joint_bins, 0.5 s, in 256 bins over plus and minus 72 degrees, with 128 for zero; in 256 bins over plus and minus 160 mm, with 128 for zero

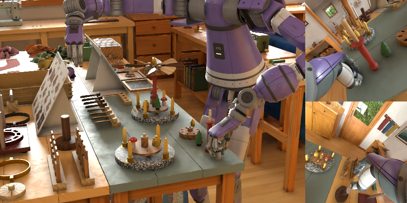R joints 109 53 -85 76 104 -61 -25, 598 -255 327, 0 0 -100, 71 70 0, 27, tips 15 26 125, 23 68 125, 6 68 125, -10 40 66. L joints 62 69 -90 112 21 -27 49, 380 231 24, 0 0 -100, -87 50 0, 15, tips 15 -32 124, 24 -60 125, 6 -62 125, -10 -41 65. Torso joints 482. Base. Camera 1581 1000 701, -70 -63 -32, -67 75 -2

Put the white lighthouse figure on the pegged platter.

129 128 128 128 128 128 128 72 128 128 128 128 128 128 128 128 128 128 128 128 144 131 123 138 141 119 124 0 128 127 128 128 130 128 128 129 128 128 128 125 127 128 128 128
